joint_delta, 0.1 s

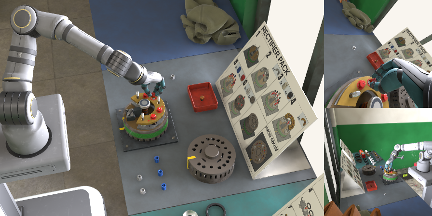R joints 103 -53 82 122 88 59 -67, 483 34 121, 0 0 -100, 98 18 0, 8, tips 13 28 104, 20 49 105, 6 48 105. Torso joints 494. Base. Camera 315 -1001 1279, 12 64 -76, 98 -21 -2

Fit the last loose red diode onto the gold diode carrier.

R506506507500507502484492t500508497i499496498m500496498
